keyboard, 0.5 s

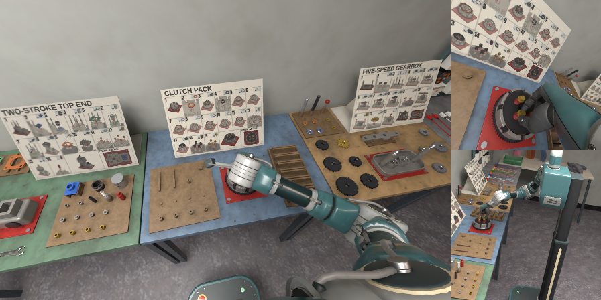R 55 625 363, -1 100 1, 21 0 98, 2, tips 15 34 124, 16 56 125, 7 45 63, -10 43 56, -22 42 50. Base. Head -11 53. Camera 1527, 0 80 60, 100 0 0

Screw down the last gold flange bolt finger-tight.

> s1 e25 x2
